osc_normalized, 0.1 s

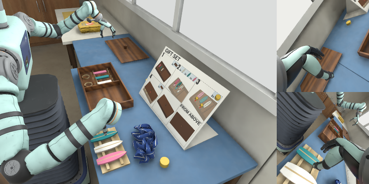R 363 -331 77, 0 0 -100, 0 100 0, 46, tips 13 9 105, 18 68 106, 4 68 105. L 529 359 183, 0 0 -100, -96 27 0, 59, tips 13 -5 104, 18 -77 105, 3 -74 105. Base. Camera 319 -869 677, 26 74 -62, 95 -32 2

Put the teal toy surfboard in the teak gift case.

[-0.006, -0.003, -0.011, 0.001, -0.001, 0.042, 0.00, 0.000, -0.041, 0.005, 0.000, 0.034, 0.006, 0.000, 0.019, 0.006, -0.002, 0.022, -0.009, -0.004, 0.005, 0.001, -0.26, 0.000, 0.065, 0.000, 0.000, -0.031, 0.000, 0.000, -0.017, 0.002, 0.000, 0.000, 0.000]
